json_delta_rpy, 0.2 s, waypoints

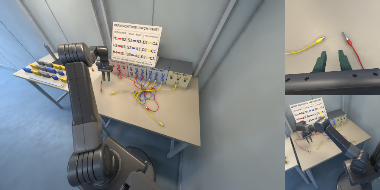R 483 -449 960, -16 37 -92, 92 40 0, 30. Base. Head -57 50. Camera -127 -68 1531, 35 -54 -77, -84 -54 0

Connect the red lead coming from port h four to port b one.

{"arm": {"position": {"x": 34.6, "y": 20.3, "z": -18.7}, "rotation": {"roll": 0.2, "pitch": 0.0, "yaw": 10.9}}}
